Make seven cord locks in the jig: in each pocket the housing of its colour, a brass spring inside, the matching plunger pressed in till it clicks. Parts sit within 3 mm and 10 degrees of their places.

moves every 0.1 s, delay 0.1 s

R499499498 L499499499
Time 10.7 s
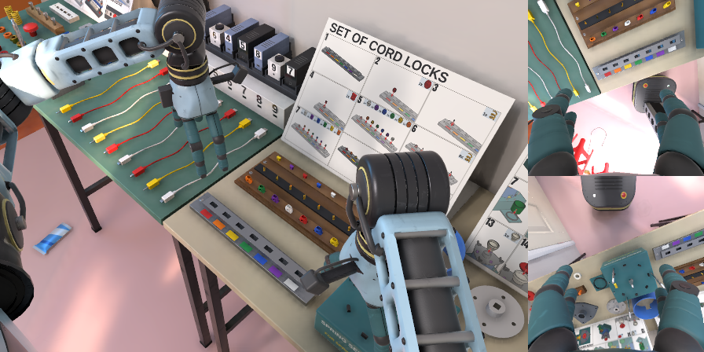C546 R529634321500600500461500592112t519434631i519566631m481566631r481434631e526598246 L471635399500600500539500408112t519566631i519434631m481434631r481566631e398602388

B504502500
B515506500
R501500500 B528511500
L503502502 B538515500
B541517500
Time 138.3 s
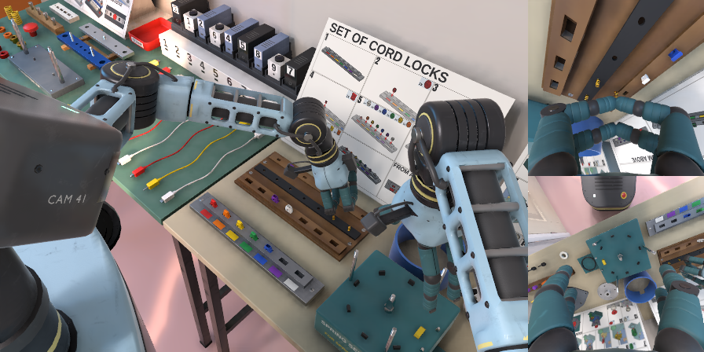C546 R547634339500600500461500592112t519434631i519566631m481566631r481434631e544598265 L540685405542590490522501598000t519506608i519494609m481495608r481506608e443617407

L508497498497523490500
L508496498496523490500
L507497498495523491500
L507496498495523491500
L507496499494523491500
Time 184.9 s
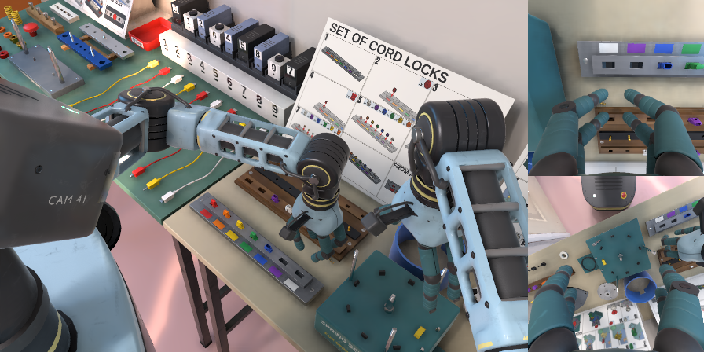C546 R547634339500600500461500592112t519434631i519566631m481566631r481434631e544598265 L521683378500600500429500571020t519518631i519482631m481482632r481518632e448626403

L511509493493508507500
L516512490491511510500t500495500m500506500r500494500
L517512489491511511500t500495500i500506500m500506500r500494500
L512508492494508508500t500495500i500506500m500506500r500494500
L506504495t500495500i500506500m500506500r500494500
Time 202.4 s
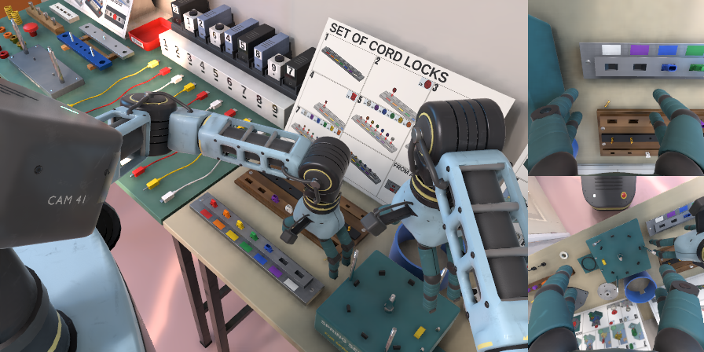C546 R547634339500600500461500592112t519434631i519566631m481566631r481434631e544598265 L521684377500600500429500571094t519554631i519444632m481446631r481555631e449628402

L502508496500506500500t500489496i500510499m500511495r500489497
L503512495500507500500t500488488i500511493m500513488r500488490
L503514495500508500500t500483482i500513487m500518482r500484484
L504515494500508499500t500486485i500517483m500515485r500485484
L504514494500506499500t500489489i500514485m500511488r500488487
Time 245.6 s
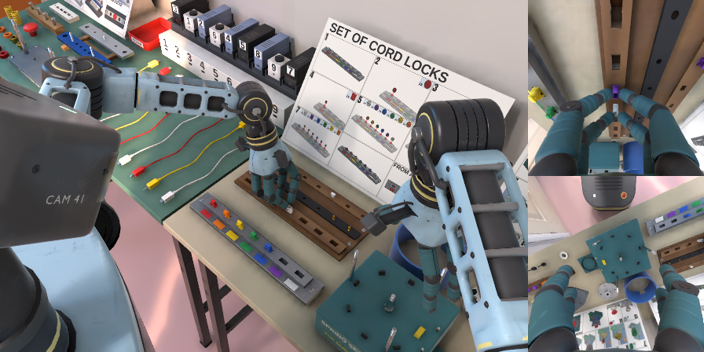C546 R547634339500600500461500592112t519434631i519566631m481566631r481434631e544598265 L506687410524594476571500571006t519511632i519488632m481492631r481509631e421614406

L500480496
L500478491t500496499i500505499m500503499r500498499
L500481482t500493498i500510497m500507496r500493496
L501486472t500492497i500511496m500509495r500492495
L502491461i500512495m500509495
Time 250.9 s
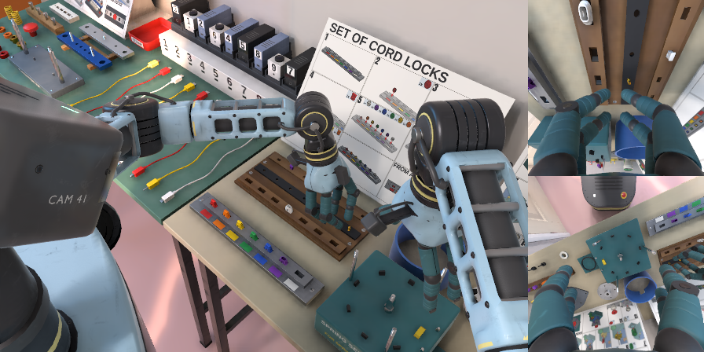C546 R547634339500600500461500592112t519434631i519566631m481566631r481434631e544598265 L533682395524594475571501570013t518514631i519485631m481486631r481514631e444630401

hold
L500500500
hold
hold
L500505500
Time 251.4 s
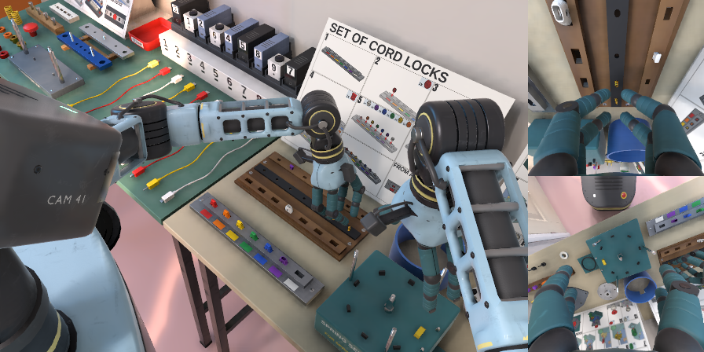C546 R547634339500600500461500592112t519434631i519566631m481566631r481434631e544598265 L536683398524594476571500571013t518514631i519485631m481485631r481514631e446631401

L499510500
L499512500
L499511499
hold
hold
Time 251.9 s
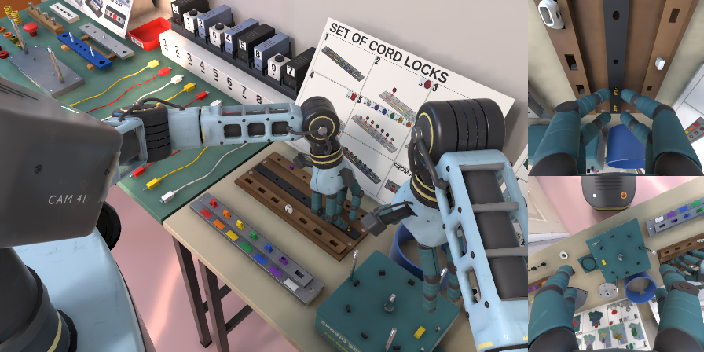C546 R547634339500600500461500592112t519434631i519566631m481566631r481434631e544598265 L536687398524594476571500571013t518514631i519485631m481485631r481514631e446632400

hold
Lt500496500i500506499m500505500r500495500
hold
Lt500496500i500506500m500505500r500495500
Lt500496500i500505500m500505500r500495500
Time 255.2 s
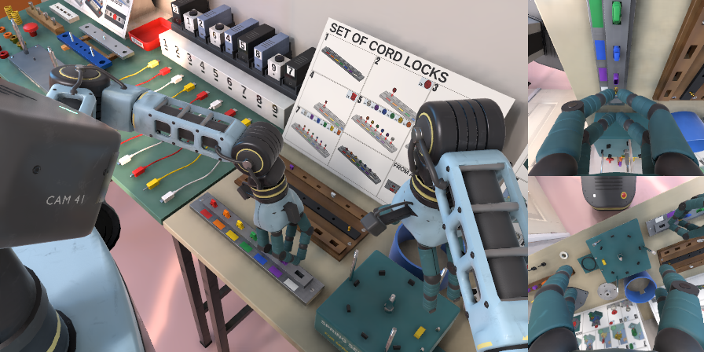C546 R547634339500600500461500592112t519434631i519566631m481566631r481434631e544598265 L509679371524594476571500571001t518509631i519491631m481493631r481507631e423617405

L499510499
L499508499
L499507499
hold
hold
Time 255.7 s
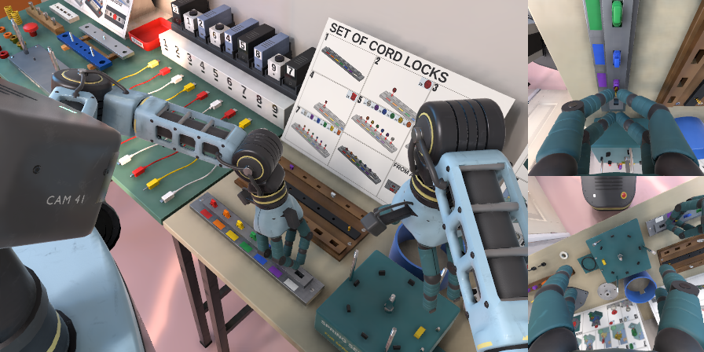C546 R547634339500600500461500592112t519434631i519566631m481566631r481434631e544598265 L509683371524594476571500571001t518508631i519491631m481493631r481506631e423619405

hold
hold
L499500499t500495498i500509496m500506497r500493497
Lm500507497
Lt500498499i500503499m500502499r500498499
Lt500501500i500498500m500499500r500501500
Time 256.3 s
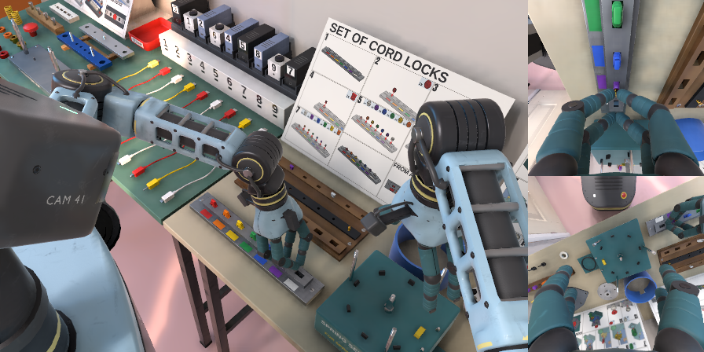C546 R547634339500600500461500592112t519434631i519566631m481566631r481434631e544598265 L509683371524594476571500571001t518508631i519492631m481494631r481506631e423619405

Lt500503500i500496500m500496500r500504500
Lt500505500i500495500m500495500r500505500
hold
Lt500502500m500496500r500504500
Lm500497500r500503500
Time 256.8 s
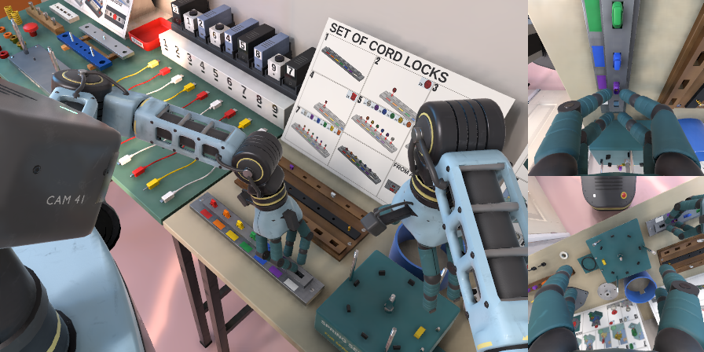C546 R547634339500600500461500592112t519434631i519566631m481566631r481434631e544598265 L509683371524594476571500571010t518513631i519487631m481489631r481511631e423619405

L500498499
L500493499
L500487500t500501500
L500487507
L501491517
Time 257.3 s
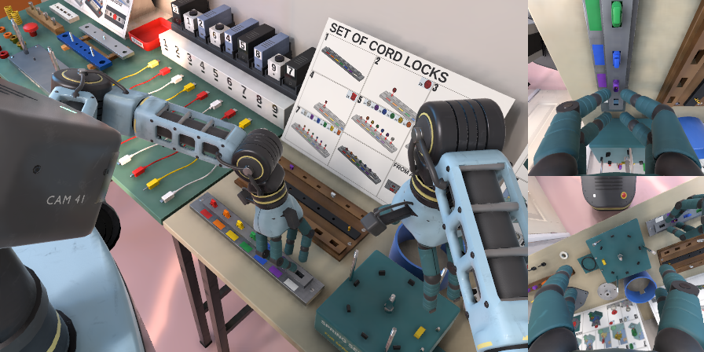C546 R547634339500600500461500592112t519434631i519566631m481566631r481434631e544598265 L509681372524594476571500571012t518514631i519486632m481486631r481513631e423617405

L503495532
L505498545
L506499556
L507499561
L507499564
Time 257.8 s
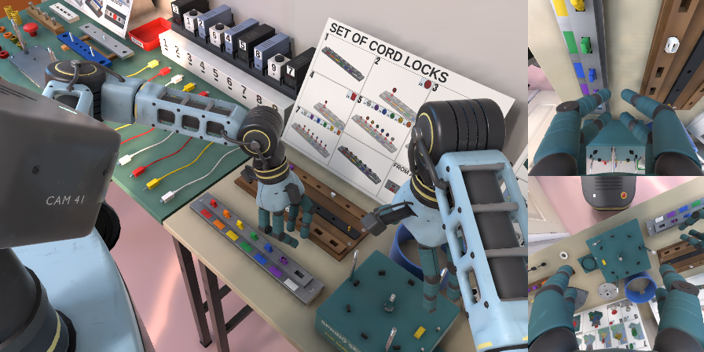C546 R547634339500600500461500592112t519434631i519566631m481566631r481434631e544598265 L510680385524594476571500571012t518514631i519486632m481486631r481513631e422615406

L507499564
L507499564
L507499564
L507502565
L506506563
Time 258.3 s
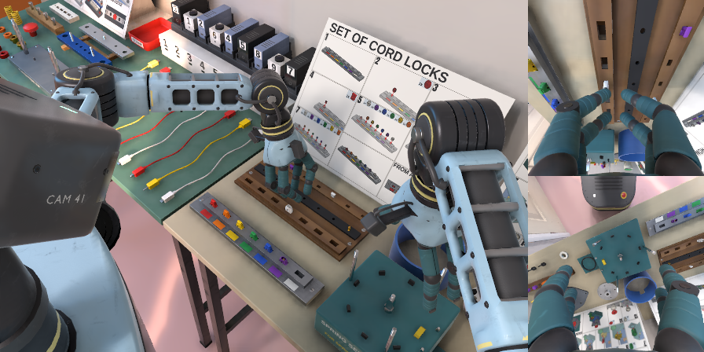C546 R547634339500600500461500592112t519434631i519566631m481566631r481434631e544598265 L514680412524594475571500571012t518514631i519486632m481486631r481513631e426618406

L505510555
L504512543
L503510526
L501505512
hold
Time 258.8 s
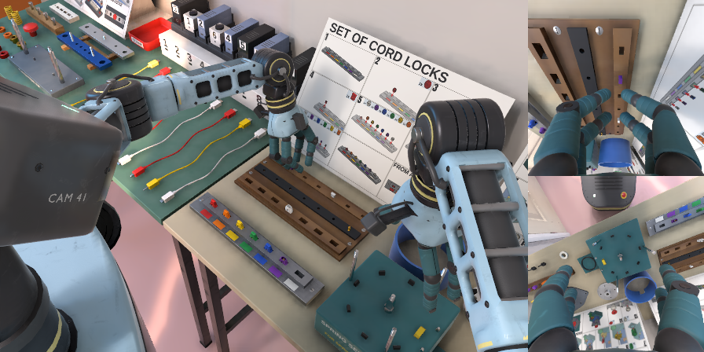C546 R547634339500600500461500592112t519434631i519566631m481566631r481434631e544598264 L516683433525594475571501571012t518514631i519486632m481486631r481513631e438624405

hold
hold
hold
L499505499
L499511499
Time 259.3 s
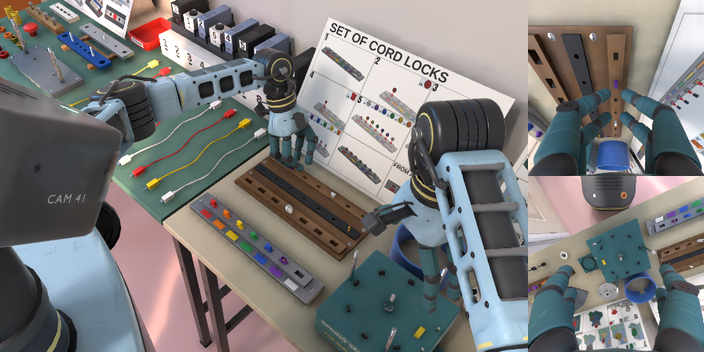C546 R547634339500600500461500592112t519434631i519566631m481566631r481434631e544598264 L516684435524594476571500571012t518514631i519486632m481486631r481513631e439624405

L499513499
L500511499
L500507499
hold
hold
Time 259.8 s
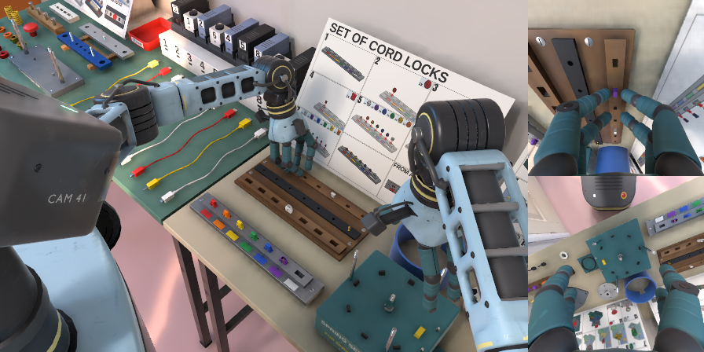C546 R547634339500600500461500592112t519434631i519566631m481566631r481434631e544598265 L516688435524594476571500571012t518514631i519486631m481486631r481513631e440626404

Lt500496500i500506499m500505500r500495500
Li500506500
Lt500496500
Lt500496500i500505500m500505500r500495500
Lt500496500i500506499m500505500r500495500
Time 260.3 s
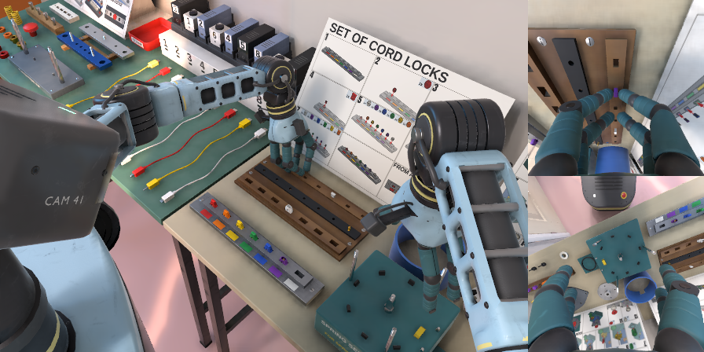C546 R547634339500600500461500592112t519434631i519566631m481566631r481434631e544598265 L516688435524594476571500571004t518510631i519489632m481491631r481508631e440626404

Lt500496500i500506499
L500501499500500500500t500499499i500504498m500502499r500498499
Lt500496498i500509496m500507496r500493496
Lt500494497i500512495m500509495r500491495
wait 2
L499494499
L499487498
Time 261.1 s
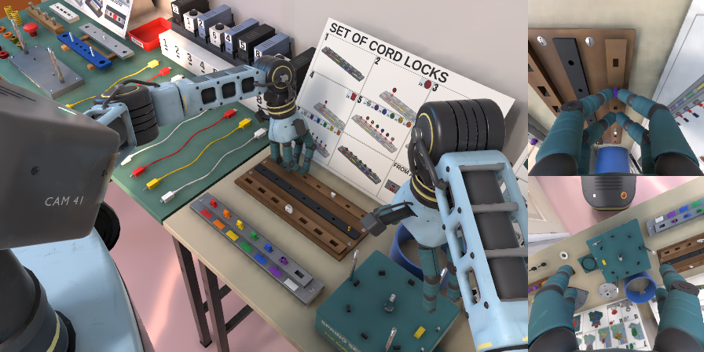C546 R547634339500600500461500592112t519434631i519566631m481566631r481434631e544598265 L516688435524594476571500571002t518509631i519490632m481494630r481506630e440626404

L499480495t500495498i500510496m500507497r500493497
L499475490i500511495
L497476480t500497499i500507497m500505498r500495498
L496480469t500498499i500505497m500503498r500497498
L494487456i500505498m500504498r500496498
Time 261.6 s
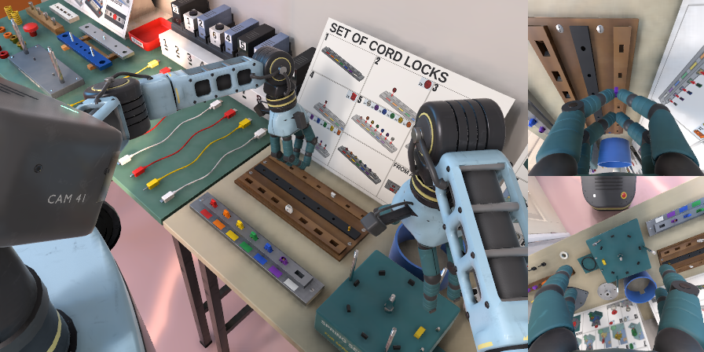C546 R547634339500600500461500592112t519434631i519566631m481566631r481434631e544598264 L516680431524594477570499571001t518509631i519491631m481494631r481506631e437623405

L493493447t500497499i500506498m500505498r500495498
L492497440t500496498i500507497m500506497r500494497
L492499437t500495498i500508497m500507497r500493497
L492499436t500494498i500509496m500508497r500492497
L492499436i500510496
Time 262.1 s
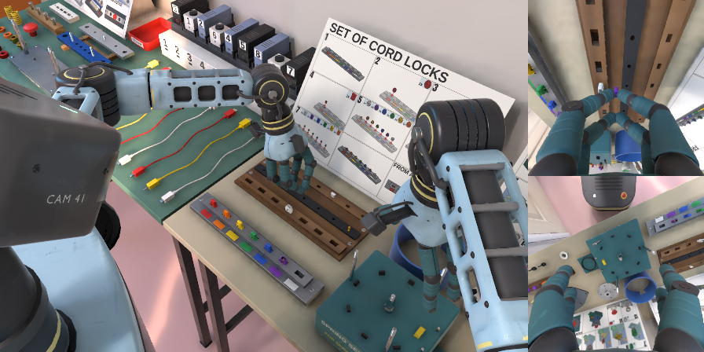C546 R547634339500600500461500592112t519434631i519566631m481566631r481434631e544598265 L513678410524594477570499571001t518508630i519491631m481494630r481506630e426618406

L492499437
L492499437m500508496r500492496
L492500437
L493500438
L494500446
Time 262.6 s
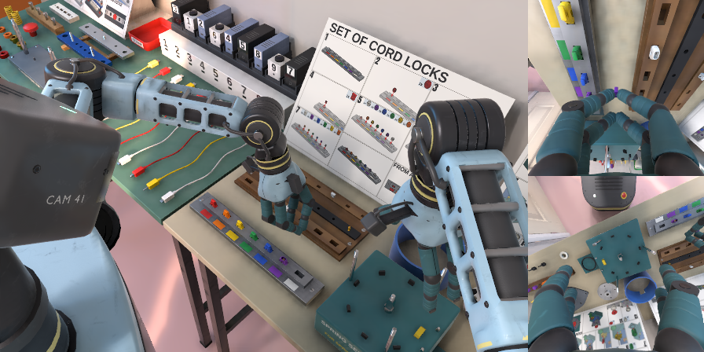C546 R547634339500600500461500592112t519434631i519566631m481566631r481434631e544598265 L511678385524594477570499571001t518508631i519492631m481494630r481506630e422614406

L495500457
L496500473t500495498i500508497m500507497r500494497
Lt500497499i500505498m500504499r500496499
Lt500498499i500504498m500503499r500497499
hold
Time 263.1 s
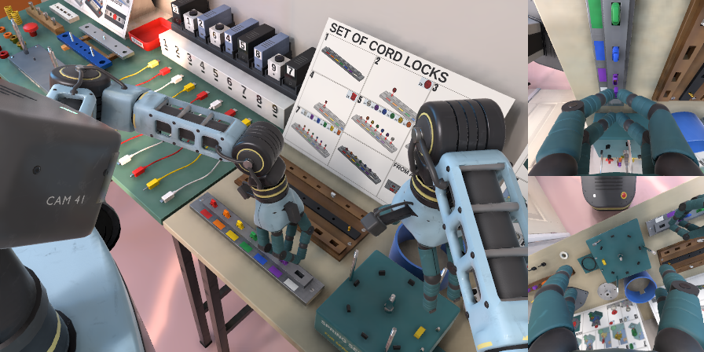C546 R547634339500600500461500592112t519434631i519566631m481566631r481434631e544598265 L509678371524594476570500571001t518508631i519491631m481494631r481506631e423617405

hold
L499503499
L499507499
L499509499
L499509499
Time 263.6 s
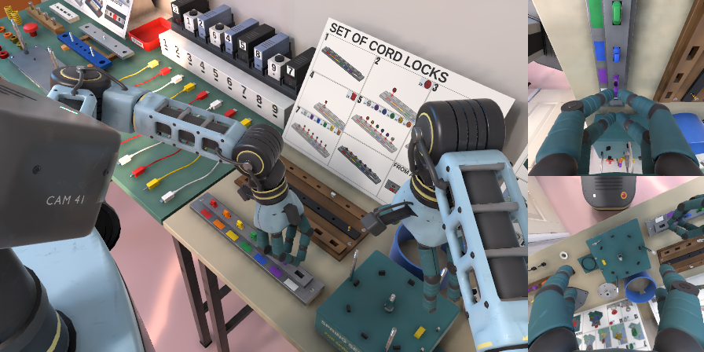C546 R547634339500600500461500592112t519434631i519566631m481566631r481434631e544598265 L509680371524594476571500571002t518509631i519491631m481493631r481506631e423617405

L499508498
L499506498
L499504499
hold
hold
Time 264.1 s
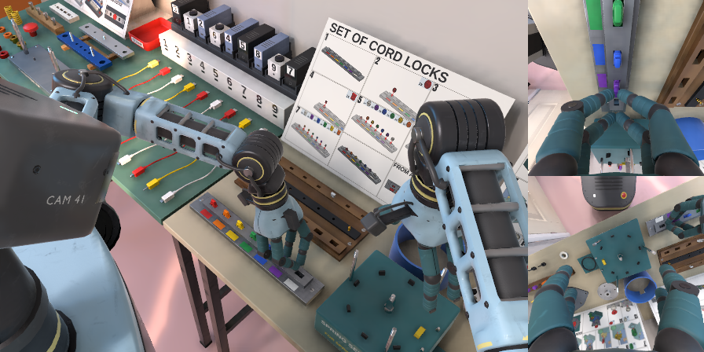C546 R547634339500600500461500592112t519434631i519566631m481566631r481434631e544598265 L509683371524594476571500571002t518509631i519491631m481493631r481506631e423619405

hold
hold
L500501499t500496498i500506497m500506497r500494497
L500502499t500495498i500507497
Lt500499499i500502499m500502499r500498499
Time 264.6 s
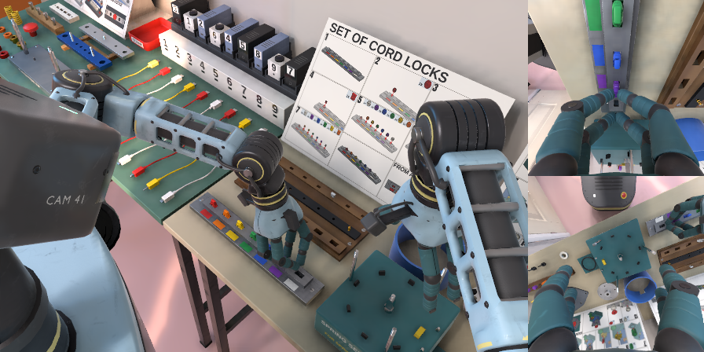C546 R547634339500600500461500592112t519434631i519566631m481566631r481434631e544598265 L509683371524594476571500571001t518508630i519491631m481494631r481506631e423619405

Lt500502500i500499500m500498500r500502500
Lt500504500i500496500m500496500r500504500
Lt500505500i500495500m500495500r500505500
hold
Lt500502500m500496500r500504500
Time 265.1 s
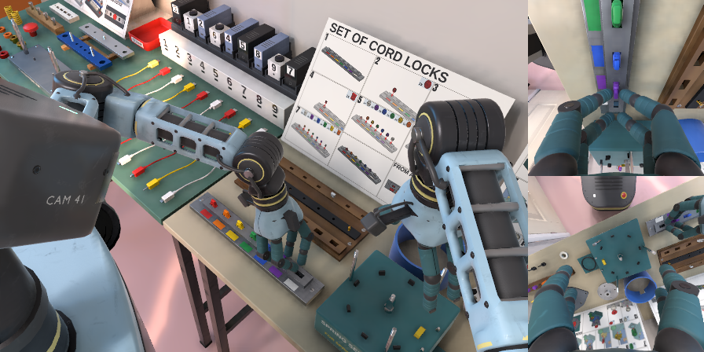C546 R547634339500600500461500592112t519434631i519566631m481566631r481434631e544598265 L509684371524594476571500571009t518513630i519487631m481490631r481510631e423619405

Li500499500r500503500
Lt500500501
L499494499
L499490499t500496501i500505500m500504501r500496501
Lt500495500r500496500
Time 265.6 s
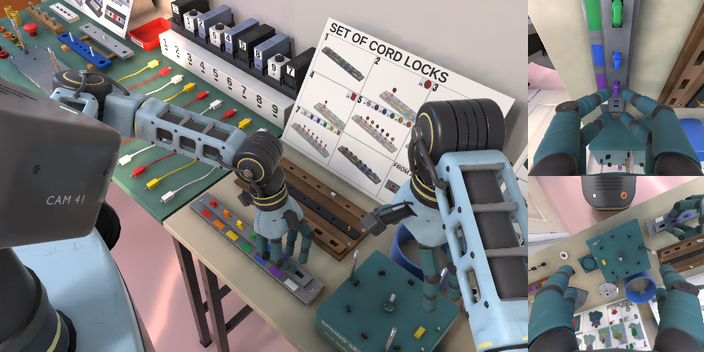C546 R547634339500600500461500592112t519434631i519566631m481566631r481434631e544598265 L509683371524594476571500571012t518514631i519486631m481487631r481513631e423619405

L500494499t500494500i500505500m500504500r500496500
Lt500494500i500505500m500506500r500495500
L500499499t500495500i500505500m500506500r500495500
L499502499t500496500i500505500r500495500
L499505499t500493497i500510496m500509496r500491496
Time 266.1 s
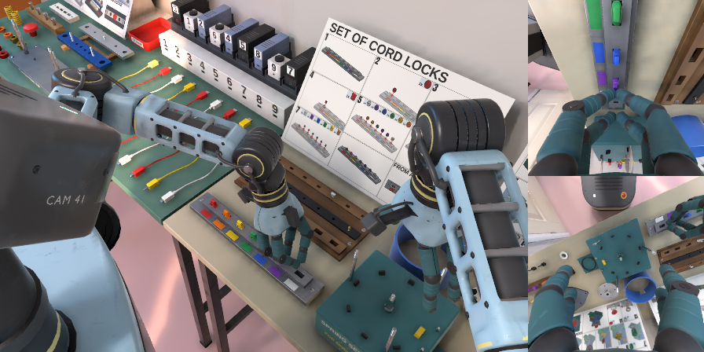C546 R547634339500600500461500592112t519434631i519566631m481566631r481434631e544598265 L509681371524594476571500571000t518506632i519493631m481493632r481508631e423618405

L499507498t500486493i500521489m500521488r500479489
L500507499t500489494i500517491m500517490r500483491
L500506499t500486492i500522487m500522487r500478487
L499506499t500484491i500524485m500524485r500476485
Li500524486m500523486r500476486
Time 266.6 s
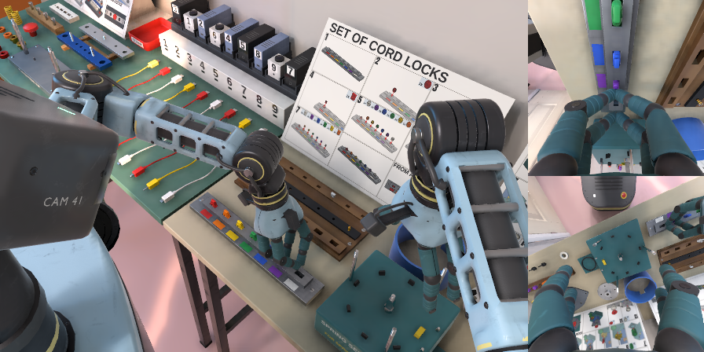C546 R547634339500600500461500592112t519434631i519566631m481566631r481434631e544598265 L509683371524594476571500571000t518504631i519494631m481495631r481506631e423619405

Lt500488494i500518490m500518490r500482490
Lt501487494i500519489m500520489r500481489
Lt501486493i500520488m500521488r500479488
Lt501488495i500518491m500518491r500482491
Lt501492497i500513495m500512495r500488495
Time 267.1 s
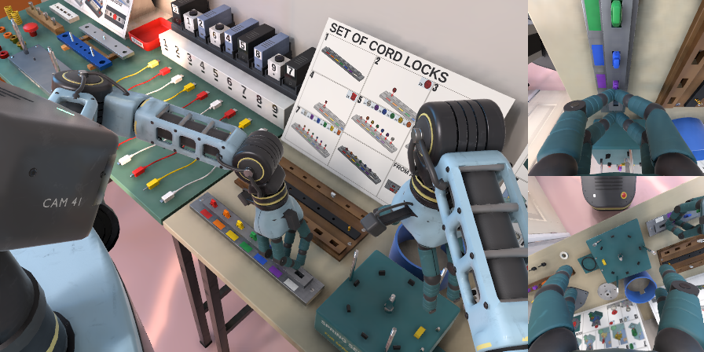C546 R547634339500600500461500592112t519434631i519566631m481566631r481434631e544598265 L509683371524594477571499571000t518504630i519494631m481495631r481506631e423619405

L499501498t501497499i500507498m500505498r500494498
L499494498t500502501i500499500m500499500r500501500
L500490503t500504501i500497500m500497500r500502500
L502488512t500507500i500494499m500494499r500506499
L503490526t500510499i500492499m500491499r500508499
